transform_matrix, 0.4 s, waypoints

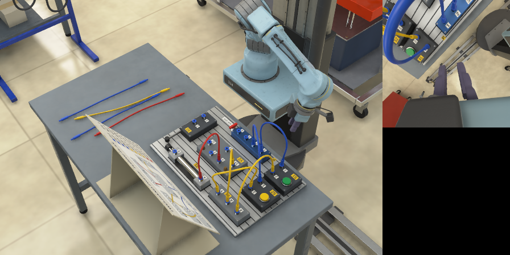R 330 448 175, 20 -16 -97, -56 -83 2, 20. Base. Camera 1201 1160 1398, -37 -56 -74, -80 60 -5
matrix: 0.803 -0.560 0.204 0.330 -0.538 -0.828 -0.156 0.448 0.257 0.016 -0.966 0.175; gripper: 0.020
base: 0.000 0.000 0.000

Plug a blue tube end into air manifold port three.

matrix: 0.939 -0.314 -0.138 0.331 -0.313 -0.949 0.034 0.309 -0.141 0.011 -0.990 0.192
